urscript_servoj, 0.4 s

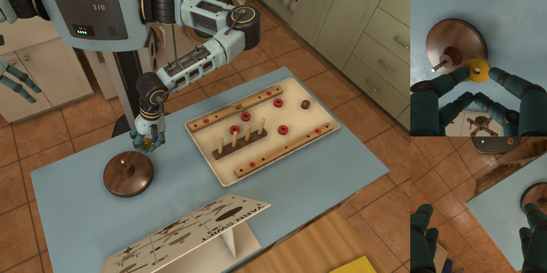R joints 93 43 -64 109 -78 115 160, 411 -157 1106, 0 0 -100, 0 100 0, 112, tips 19 -66 131, 19 66 131, -19 66 131, -19 -66 131. L joints 107 63 -112 120 90 -66 -9, 449 202 934, 17 -17 -97, -41 88 -23, 22, tips 19 20 130, 19 -19 131, -19 -14 128, -19 1 127. Torso joints 681. Base. Camera 903 401 1689, -55 -3 -83, -6 100 1
servoj([1.6252, 0.7460, -1.1237, 1.9063, -1.3602, 2.0118, 2.7870]) # right
rq_move(0) # right
set_thumb([0.019, -0.066, 0.131]) # right
set_index([0.019, 0.066, 0.131]) # right
set_middle([-0.019, 0.066, 0.131]) # right
set_ring([-0.019, -0.066, 0.131]) # right
servoj([1.8598, 1.1042, -1.9575, 2.0968, 1.5709, -1.1543, -0.1507]) # left
rq_move(204) # left
set_thumb([0.019, 0.020, 0.130]) # left
set_index([0.019, -0.019, 0.131]) # left
set_middle([-0.019, -0.014, 0.128]) # left
set_ring([-0.019, 0.001, 0.127]) # left
set_torso([0.681])
set_base([0.000, 0.000, 0.0000])

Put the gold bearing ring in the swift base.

servoj([1.6246, 0.7472, -1.1230, 1.9076, -1.3591, 2.0111, 2.7875]) # right
servoj([1.8305, 0.8676, -1.8930, 1.9089, 1.6283, -1.1560, -0.1052]) # left
rq_move(238) # left
set_thumb([0.019, 0.014, 0.129]) # left
set_index([0.019, -0.007, 0.127]) # left
set_ring([-0.019, 0.000, 0.127]) # left
set_base([0.000, 0.000, -0.0005])
